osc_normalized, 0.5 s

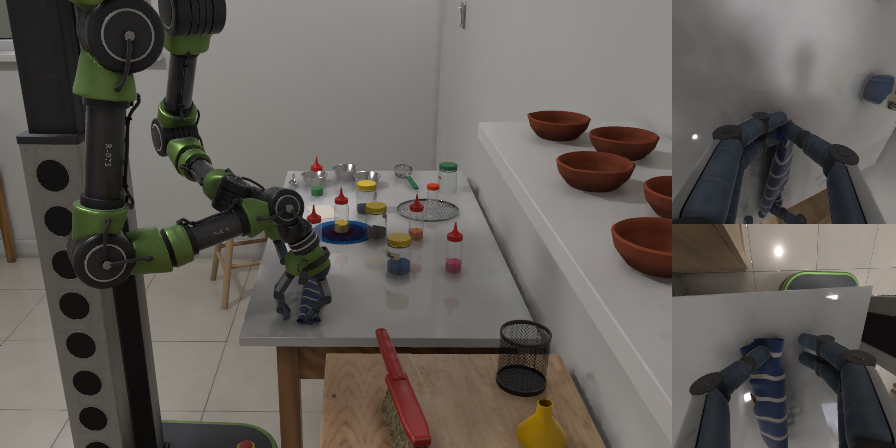R 333 -78 23, -19 -2 -98, -98 -9 19, 31, tips 0 -25 145, 12 23 147, -12 23 147. L 329 117 40, 44 3 -90, 89 8 44, 0, tips 0 6 143, 12 -5 145, -12 -7 145. Base. Camera 507 -1347 728, -7 93 -37, 100 7 -1

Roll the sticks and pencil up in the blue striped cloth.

[0.000, 0.000, 0.000, 0.000, 0.000, 0.000, 0.50, 0.000, 0.000, 0.000, 0.000, 0.000, 0.000, 0.000, 0.000, 0.000, -0.023, 0.000, -0.025, 0.010, -0.127, -0.001, 1.00, 0.000, 0.000, 0.000, 0.000, 0.000, 0.000, 0.000, 0.000, 0.000, 0.000, 0.000, 0.000]
